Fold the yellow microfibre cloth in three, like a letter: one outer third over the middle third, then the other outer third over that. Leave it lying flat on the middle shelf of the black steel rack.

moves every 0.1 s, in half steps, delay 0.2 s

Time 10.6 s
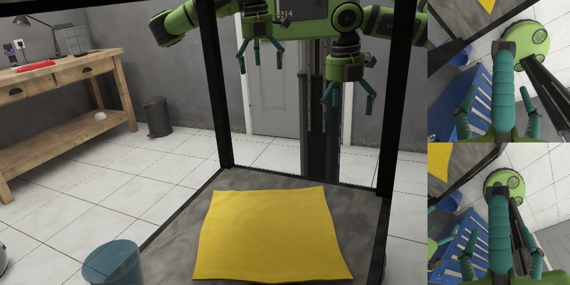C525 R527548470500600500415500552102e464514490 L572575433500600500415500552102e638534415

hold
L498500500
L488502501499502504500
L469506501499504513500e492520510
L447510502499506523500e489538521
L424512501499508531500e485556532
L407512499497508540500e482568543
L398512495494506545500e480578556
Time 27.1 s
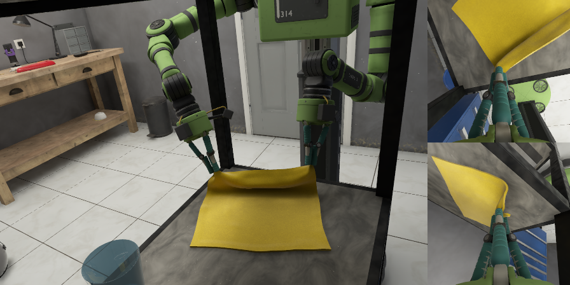C525 R487598422530589464446546570006e458521504 L546595411482594470408495539004e609571460

R492512459495450522500 L492516448525540476500
R493512461494454520500 L492516450524538478500
R494510466496462517500 L494512456520532481500
R494508473497470513500 L496510464515524486500
R496504482498482509500 L496506476508514492500
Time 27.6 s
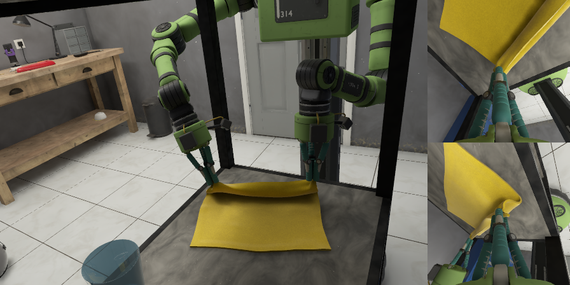C525 R485601413528591471419539544006e465523494 L544599401495599489423503564003e601564443

hold
R500500498
hold
hold
hold
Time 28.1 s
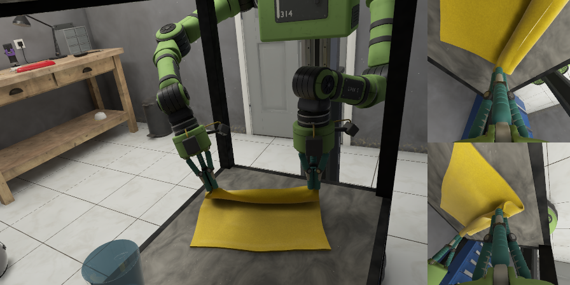C525 R485602410527592473413535535006e467523491 L544600397499600495429503571002e599561439

hold
hold
hold
hold
hold
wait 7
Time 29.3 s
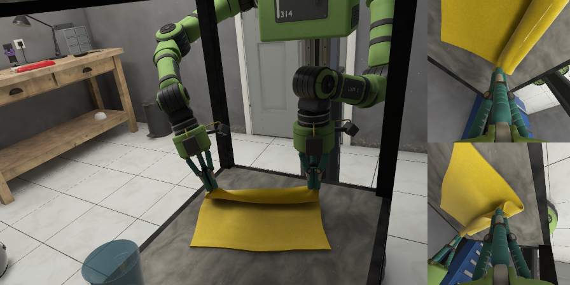C525 R485602410527592473413535535006e467523491 L544600397499600494429503571002e599561439

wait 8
R501490506501506498500 L500490510493498504500
R505480513501514494500 L499480521485494508500
R507470523502524491500 L498470535477488514500
R511468530501530487500 L500466543471484517500
R511470537503536485500e465478545 L501468549472482519500
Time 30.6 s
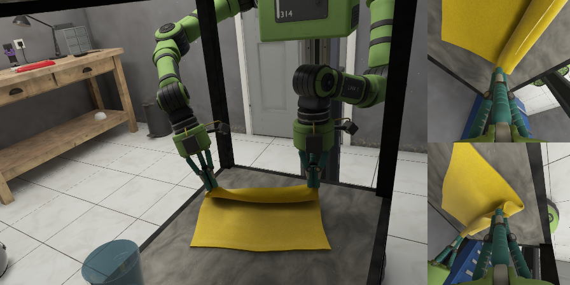C525 R485601411527592472415536538006e466523492 L544599398497600491428504570002e600562441

R509478539504538483500 L503474549474482521500
R508484533505534485500 L504482542482486519500
R506492527505528486500 L503488532487488515500
R504496516 L502494518
hold
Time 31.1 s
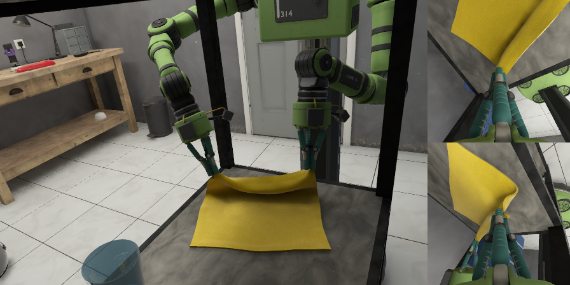C525 R487595418529590467432543559006e458519502 L544593408486595471419506559002e609569454

L500500502498500500500
R500500500500502500500
hold
R500500500500502500500
hold
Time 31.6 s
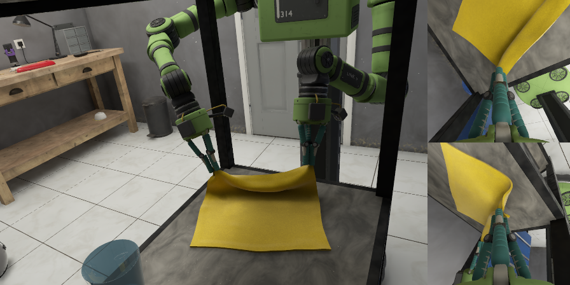C525 R487595420529590466436544563006e458519503 L544592409484593468418505557002e610570455

hold
R500500500
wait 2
R501504512501508496500 L502506516500498502500
R503512522503514493500 L505514528499496502500
R503520528504522489500 L504524536499494502500
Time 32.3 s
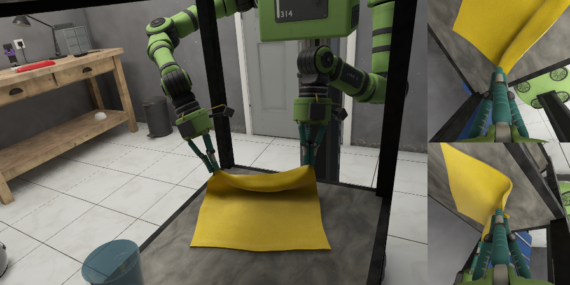C525 R487595420529590466437544564006e458519504 L545592410484593468418505557002e610570456

R504526524505524486500 L505528528499494502500
R499528504504512491500 L501530504505496497500
R496528482502496500500 L499530478511498493500
R494524465499482506500 L496524458516498488500
R490518459498476511500 L496520450517498484500
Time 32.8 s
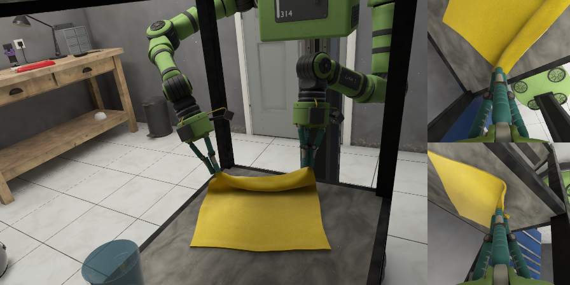C525 R488599424531588465448547571006e457521507 L545597414485593468416505554002e612571460

R490512457498474511500 L496514448516498482500
R490508457498474511500 L496512448514498482500
R489508455498478509500 L496512448515498484500
R487510456500480508500 L498514447515498484500
R488512458499482506500 L498516447515500484500
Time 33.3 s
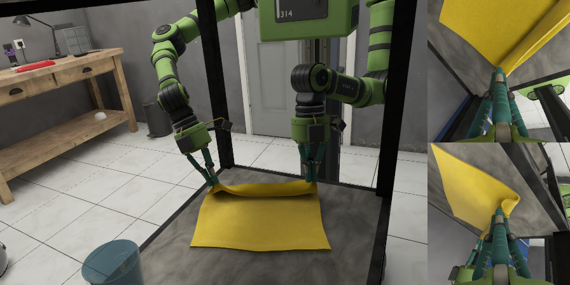C525 R486602414531590470432543560006e464524496 L544601403497598480416509554002e602567449

R488514458499484504500 L500518449513500485500
R489516462499486504500 L499520453513500487500
R490518465499490504500 L501520459514498489500
R489516472 L500518465514498490500
R491514478499496502500 L500516473510498491500
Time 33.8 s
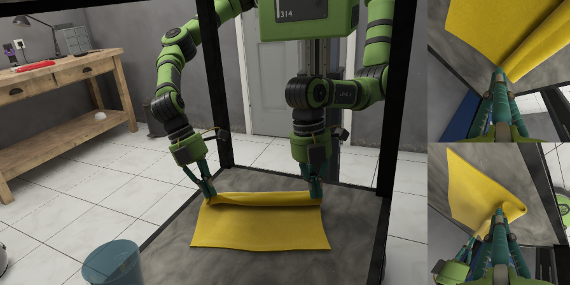C525 R483605406531591473425541551006e473527486 L544605392508599491417512554002e594560440

hold
L502506491
hold
hold
hold
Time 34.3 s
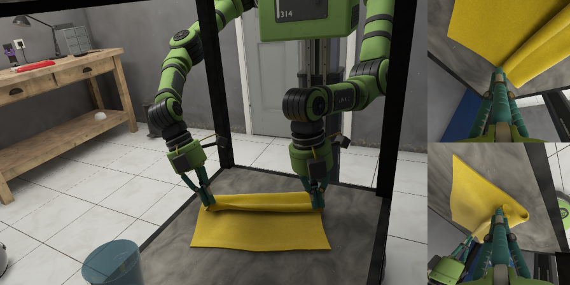C525 R483607403531591473424541550006e478528482 L544608389511599496417511554002e591556436

hold
hold
hold
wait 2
R499492504500502502500 L502490508496500501500
R503482512500506500500 L502480516493498504500
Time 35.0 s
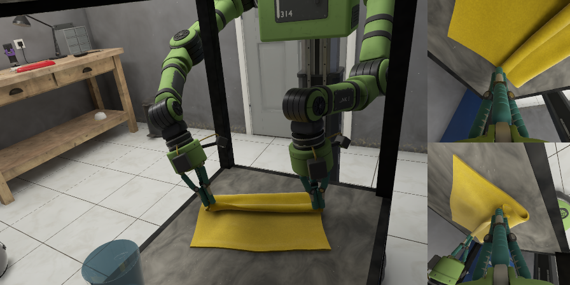C525 R483607403531591473424541550006e478528482 L544608389511599496417512554002e591556436

R505472521502512500500e453474534 L503468528488498509500
R507466531501516498500 L502462536484496512500
R511464537503518497500 L504462542483496514500
R512470540503520495500 L503464547481496517500
R512472542504522493500 L504468550481496517500
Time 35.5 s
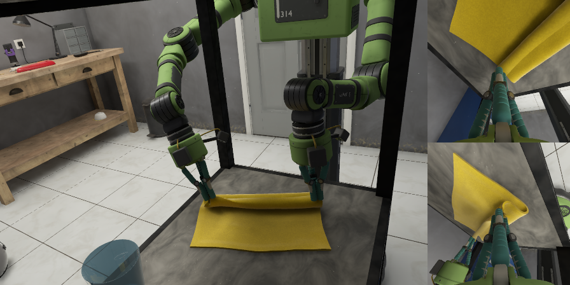C525 R483604405530591472426541554006e471525486 L544603392507599490416511553002e594560440

R513478546504522493500 L505472554482496519500
R513482548504524491500 L505478556482496519500
R514490550504526491500 L506486558484498520500
R512498553504528489500 L508496560486498518500
R512506551503528487500 L508506560488498517500
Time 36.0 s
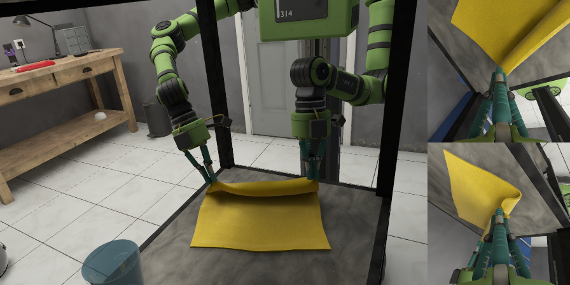C525 R486598415529591469439542567006e461520498 L545596404494597475413507548002e605568453

R510518549503528487500 L507518556491498514500
R508528541504524489500 L505526548
R503528522 L504530524504500501500
R500526500504504499500 L501526496511500493500
R494518477505494505500 L498522466516500490500
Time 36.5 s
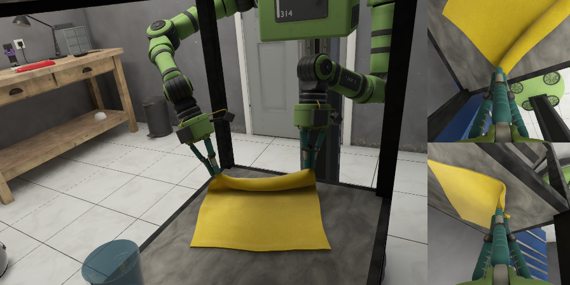C525 R488600425530589465456545578006e457522507 L546598415484593468412501547002e613572463

R493514463504488507500 L496516448518498488500
R492510457502486510500e523500449 L494512442519498485500
R491508461502486510500 L495508446517500486500
R491504469502488508500 L496506458514500489500
R493502479501490506500 L498504467510500491500
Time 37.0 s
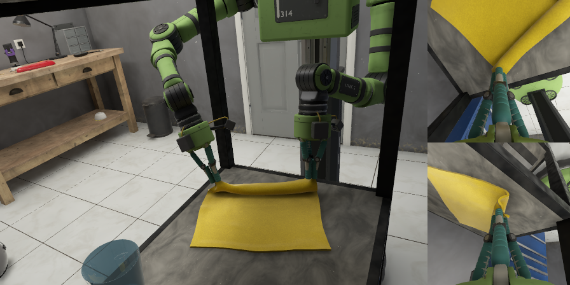C525 R487604420528591469450541576006e461523499 L546603408492597479412503547002e605569454

R495502489 L500502482
R499500494 L500500490503500497500
hold
hold
hold
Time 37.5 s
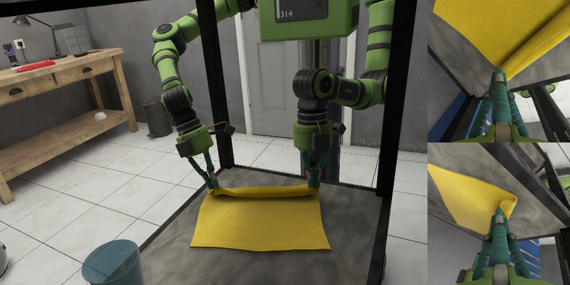C525 R486604416527592471445539574006e463523496 L545603402497599485412505547002e602567450

hold
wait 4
R498504492500500502500 L499504486502500500500
R496506482 L497508472503500497500
R497506480502500501500 L496508466505498497500
R498506482502500501514 L495506472505500497518
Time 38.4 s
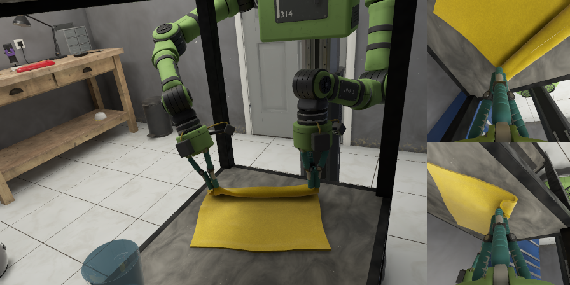C525 R486605416527592471445539574006e464523495 L545604402497599485412505547002e601566448

R497502488 L498502482
R498496490500500502523 L498496490500500500529
R498490490 L498490490
R496480484498502500515 L498480484498496500516
R495460472493516497500 L495460470493476504500
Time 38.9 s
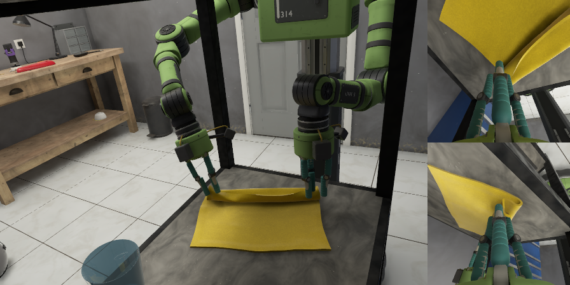C525 R485605413526593472444538574031e466524492 L545605397499599488412505547034e599564445

R492438459487532497504 L492440459486454510509
R489430447483546496500 L490432451480438513500
R486432442480550494500e488466501 L491434445477430514500
R485440438480552492500 L492442442477428514500
R484446434480552492500 L492448438477426514500
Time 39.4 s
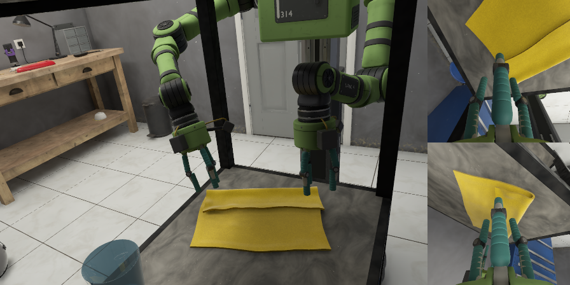C525 R484595405521590462459544580049e464519492 L543595390498598479403503523054e594562444

R484450432480552494500 L492452438477426514500e462478486
R483452430480552494500 L491456436477426514500
R481456427478552495500 L493460436477428514500
R478462425478552495500 L495464433477428514500
R478470425480550494500 L493472436477432514500
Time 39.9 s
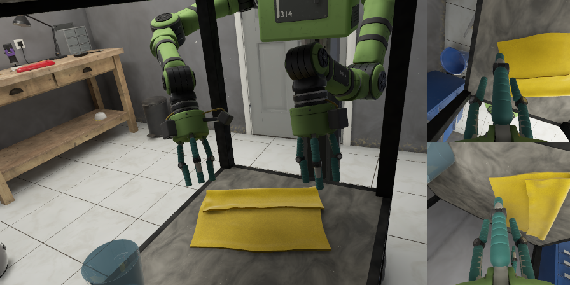C525 R481585393509583446488555583049e465516489 L542585378503594465403494476054e587558442

R479478429482546494500 L494480440478436511500
R482486441485540495500e538508462 L494488450482446510500
R485492452487532497500e535506467 L497492460485458508500
R491496471 L499496478491474504500
R494498485
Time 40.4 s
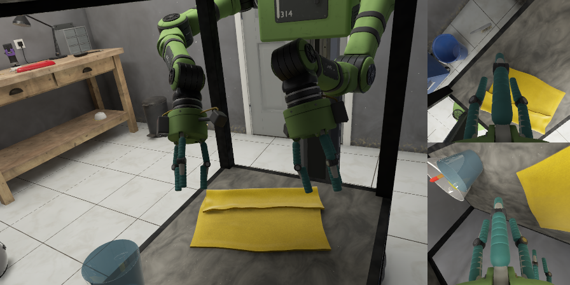C525 R476579377490575434520566572049e473517480 L541580364516588455429478433054e578550438

hold
L500498498
hold
hold
R500504500 L500504500
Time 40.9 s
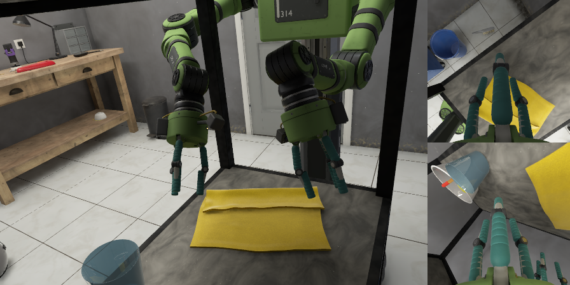C525 R475579374486573433524568569049e475517479 L541579362518587453435475429054e577549437

R500516502e498514500 L500514500e502518500
R500532502e498532500 L500532502e502534500
R500550500e500548500 L500550500e502550500
R498562499e504560499 L500564500e502558501
R500566498e504562499 L500566498e502558501
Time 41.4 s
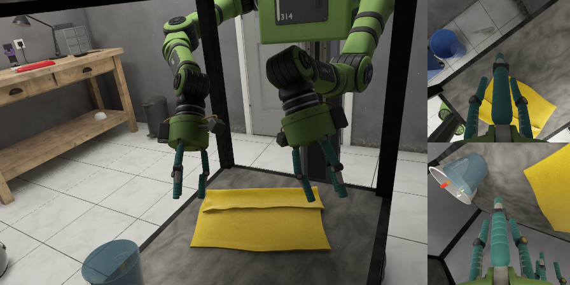C525 R475583374486573433524568569049e475521479 L541583362518587453434475429054e577553437

R500562500e502560500 L500564500e502558501
R500558500e502556500 L500558500e500556502
R500554500e500554500 L500554500e500556502
R500556500e500556500 L500554500e500556500
R500552500e498554500 L500552500e500556500
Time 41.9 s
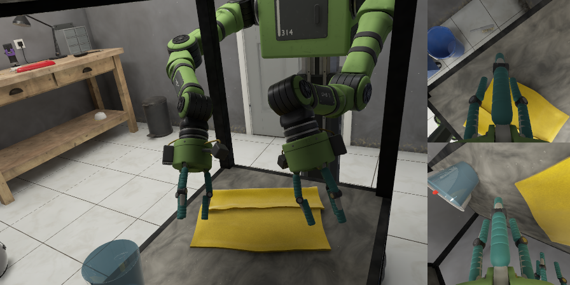C525 R475596374486573433524568569049e475534479 L541596362518587453434475429054e577565437

R500544500e496550501 L500544500e500554498
R500528500e496534501 L500528500e500538498
R500512500
hold
hold
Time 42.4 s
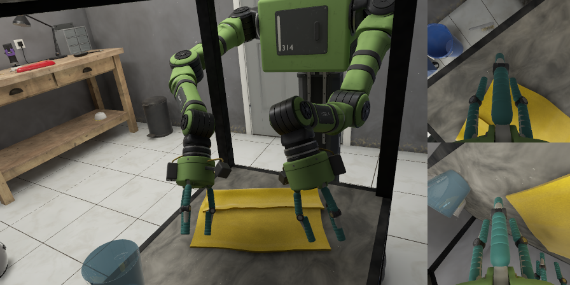C525 R475604374486573433524568569049e475542479 L541604362518587453434475429054e577574437

hold
hold
R499514502 L499514502500490500500
R497526503500502500500 L499526504500480502500
R497534503 L497532505500476502500
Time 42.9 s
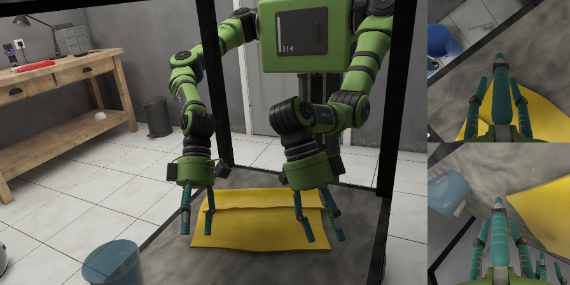C525 R475604374486573433524568569049e475543479 L541605362519587454435475428054e577574437

R496532501 L499532502498478500500
R498526500 L499526502500484500500
R500520500 L500520502500492500500
R500514500 L500512500
R500514502502500500487 L500510500500500500487
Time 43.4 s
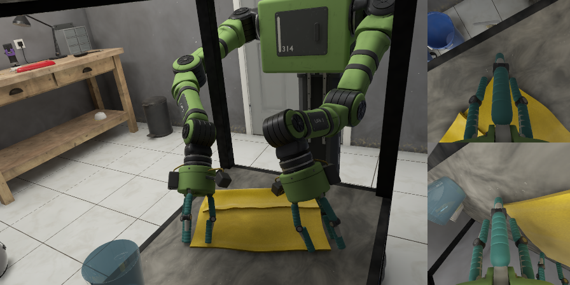C525 R475610375486573433525568569049e476546479 L540610363524587457446475420054e574572437

R503516503502500500500 L497510503
R507516504502500500472 L495512505502500500471
R511514504 L494512508
R509512504500500500476 L494510508502500500490
R510512506 L490506511500500500490
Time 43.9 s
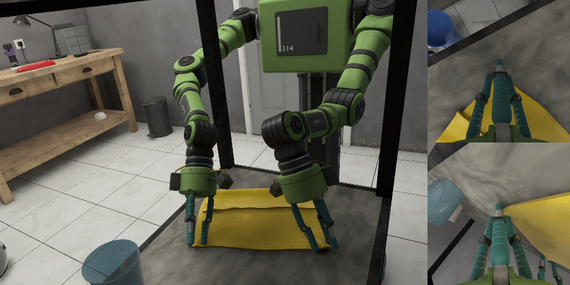C525 R475611375485573433525568569020e477547479 L540612364524587457446475420022e574573438

R508508506 L488506511500500500490
L492502508500500500494
R505500505 L495498505500500500495
R504490507 L499484506
R503476514 L501472512
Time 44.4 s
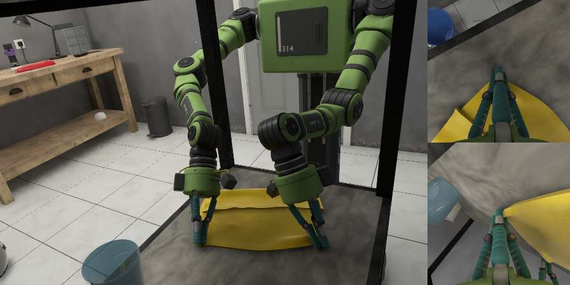C525 R477612376485573433525568569005e476547480 L538612366524587457446475420006e573573439

R505466519 L501464520
R505462521e472476519 L502466524500500500490
R506474517 L502476518
hold
hold
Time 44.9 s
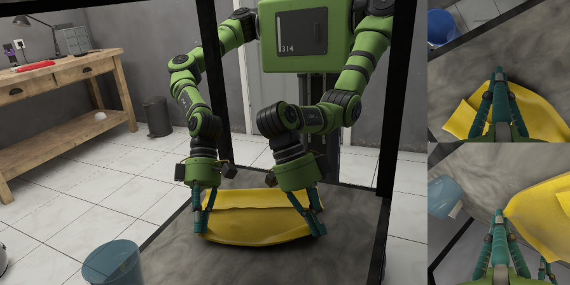C525 R478606380485573433525568569005e471544483 L538606369524587456446474420005e573574441

hold
hold
hold
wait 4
R500490510501496496500 L503490512499502502500
R503480522502492491500 L506480523496504507500
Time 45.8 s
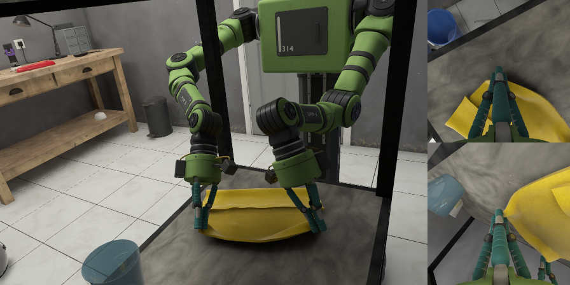C525 R478606380485573433525568569005e471544483 L538606369524587456446475420005e573574441

R503472538505486486500 L510474541493508512500
R506472550507482484500 L512472553489510515500
R506478558510476483500 L516478560488512517500
R509484564512472483500 L519486563488512517500e546554557
R509492566514468482500 L520494567490512519500e556552553
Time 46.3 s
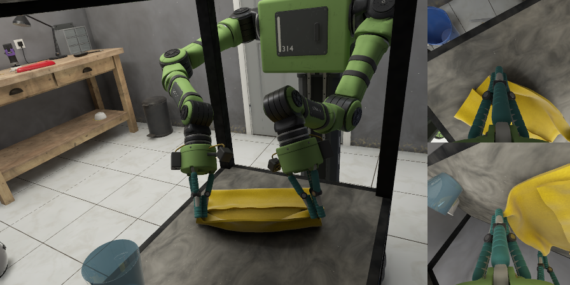C525 R479601388498576435524563574005e464540490 L540601377515586451445466424005e578582449

R512496567515468484500 L518500568492512518500e558546552
R511502565513468487500 L516504566494512520500e554540555
R512508561512470491500 L514510560496512517500
R510514551511476493500 L512514551497510515500
R509514539509480496500 L507514539498508511500
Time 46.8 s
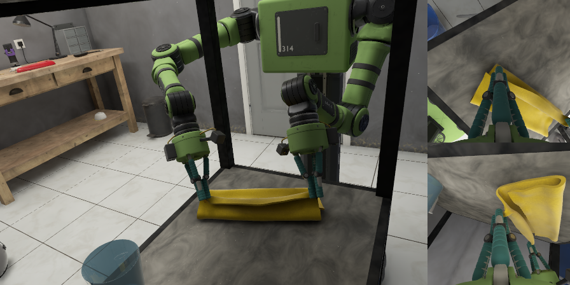C525 R481601400517581444514555583005e459538498 L543601390500584445444455431005e587590458

R504510524505488497500 L504510524499504506500
hold
L501502504500500502500
R500500500
hold
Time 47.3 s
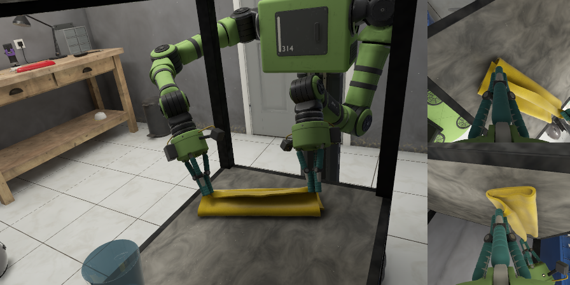C525 R482603406525583450506550586005e457538502 L545603396493583444444450434005e593594466

hold
R500504508e497494503 L504504507
R499508515500500500515 L507508513500500500515
R498506517 L506506515
R499498515500500500526 L505498511500500500526
R501490512 L503490512
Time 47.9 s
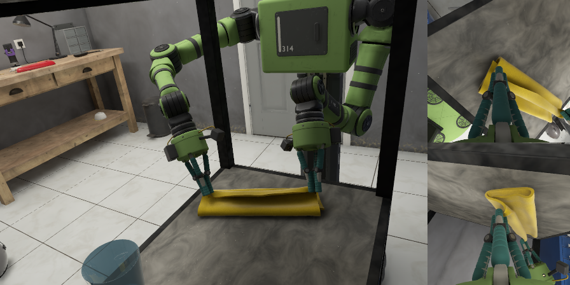C525 R482604408525583450507550586013e456538503 L545604398493583445444451433014e594595467

R504482516500498500514 L503482514500502500514
R506460525502496501500 L502458524497508503500
R508436533504492501509 L503434530491516506509
R500424533505490503500 L506428534490522509500
R485428530505488503507 L511436530488524509507e524506498
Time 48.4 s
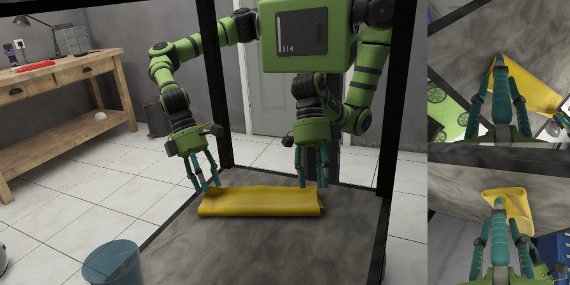C525 R482601411525583450506550586046e455536506 L546601400491583444444450434046e594595468

R466438529505488503500 L514450525488524509500
R448444533504488501506 L518458523488524509506
R435452538504490501500 L519468518490522509500
R428460544504490501503 L520476516492520508500
R433472538504492501500 L519484510491518506503
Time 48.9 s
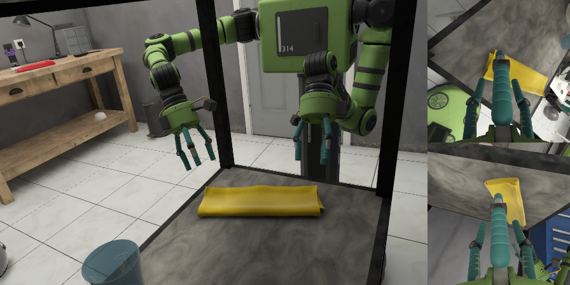C525 R477585418527585455498547588067e451529514 L549587407475576440437440450067e600596469

R442482532504494501500e494486526 L516492507493514506500
R461490519502496501500
L504498501
hold
hold
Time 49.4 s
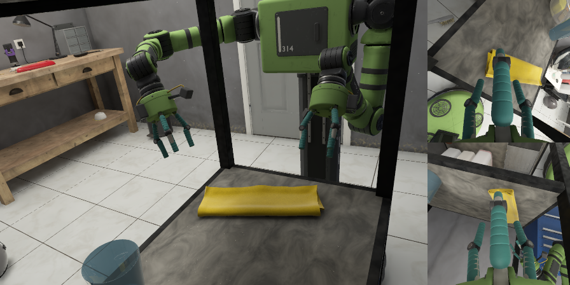C525 R465580425529586458493545589070e450527518 L552584409466572439435435460070e606598471

hold
hold
hold
hold
hold
